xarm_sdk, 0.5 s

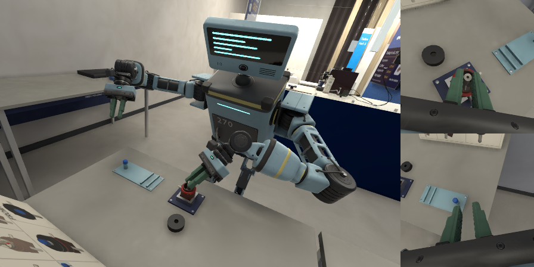R 573 -312 197, 53 41 -74, 60 -80 -1, 19. L 562 67 79, 62 -41 -67, -55 -83 0, 15. Base. Camera 947 310 486, -77 -46 -44, -57 81 13
right.set_servo_cartesian([573.3, -312.0, 197.1, -179.4, -42.2, 36.5])
right.set_gripper_position(144)
left.set_servo_cartesian([561.8, 67.3, 79.4, -179.7, -48.1, -33.9])
left.set_gripper_position(113)
base.move(0.0, 0.0, 0.0)

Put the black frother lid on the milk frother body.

right.set_servo_cartesian([573.3, -312.0, 197.2, -179.4, -42.2, 36.5])
left.set_servo_cartesian([561.7, 67.4, 81.7, -179.3, -48.2, -34.2])
left.set_gripper_position(136)
base.move(0.1, 0.0, 0.0)
